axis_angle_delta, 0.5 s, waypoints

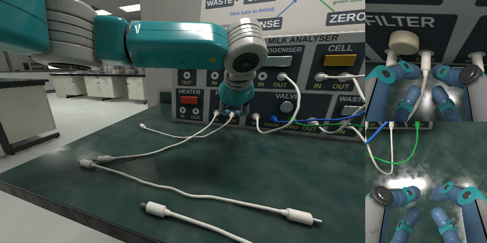R 449 -368 229, 57 0 -82, -57 -71 -40, 22, tips 0 -18 123, 18 0 123, 0 18 123, -18 0 123. L 632 31 85, 74 3 -67, 50 -69 52, 22, tips 0 18 123, 18 0 123, 0 -18 123, -18 0 123. Base. Head 19 19. Camera 166 30 193, 89 31 -33, 32 -95 0

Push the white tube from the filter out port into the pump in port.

right position: 0.0 0.0 0.0; gripper: 2.3; thumb: 0.0 0.0 0.0; index: 0.0 0.0 0.0; middle: 0.0 0.0 0.0; ring: 0.0 0.0 0.0
left position: -5.3 6.9 2.1; rotation: 0.00 0.06 1.00 17.6; gripper: 2.2; thumb: 0.0 0.0 0.0; index: 0.0 0.0 0.0; middle: 0.0 -0.1 0.0; ring: 0.0 0.0 0.0
